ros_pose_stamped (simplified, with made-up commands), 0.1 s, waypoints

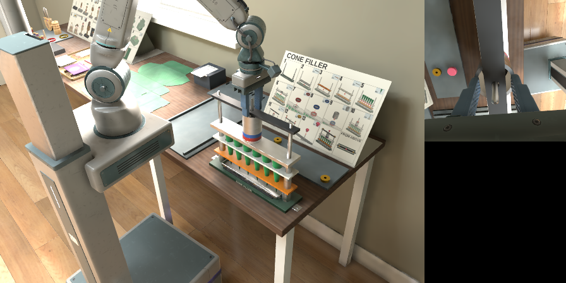R 282 -358 279, 0 -1 -100, -99 11 0, 42. Base. Camera -470 -913 832, 59 57 -58, 66 -75 -7
pose: {position: {x: 0.2821, y: -0.3575, z: 0.2786}, orientation: {x: 0.667, y: -0.745, z: 0.000, w: 0.004}}
gripper: {position: 0.0417}
base: {forward: 0.0000, left: 0.0000, turn_left: 0.000}

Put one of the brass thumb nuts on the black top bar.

pose: {position: {x: 0.2821, y: -0.3575, z: 0.2846}, orientation: {x: 0.667, y: -0.745, z: -0.001, w: 0.000}}
base: {forward: 0.0000, left: -0.0001, turn_left: 0.000}
